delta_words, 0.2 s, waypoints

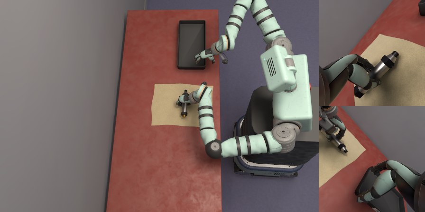R 119 1604 924, 0 100 0, -100 0 10, 73, tips 13 -4 104, 18 82 105, 3 82 105. L 4 1699 725, 0 100 0, 99 0 -10, 24, tips 13 -21 104, 17 -57 105, 3 -57 105. Base. Camera 2528, -7 92 39, 100 8 0

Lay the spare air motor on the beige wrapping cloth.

R right 6 down 11 near 4 tipaway 0 close 16t500510501i500491501m500492500 L down 12 ccw 1 open 2t500501500i500499500m500499500 B501499501
